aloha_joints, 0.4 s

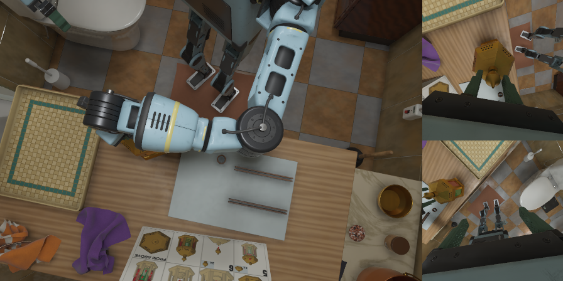R joints 117 26 -73 88 -71 115 -110, 414 -123 429, 0 0 -100, 0 -100 0, 110. L joints 103 30 -86 89 -85 97 152, 485 146 245, 0 0 -100, -100 -5 0, 43. Torso joints 520. Base. Camera 431 386 1028, -9 -8 -99, -68 73 0
[1.792, 0.525, -1.506, 1.550, -1.481, 1.688, 2.653, 0.39, 2.045, 0.447, -1.279, 1.538, -1.233, 2.008, -1.927, 1.00, 0.520, 0.000, 0.000, 0.000]

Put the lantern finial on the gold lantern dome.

[1.787, 0.526, -1.508, 1.553, -1.484, 1.683, 2.654, 0.26, 2.045, 0.446, -1.279, 1.537, -1.234, 2.008, -1.928, 1.00, 0.520, 0.000, 0.000, 0.000]
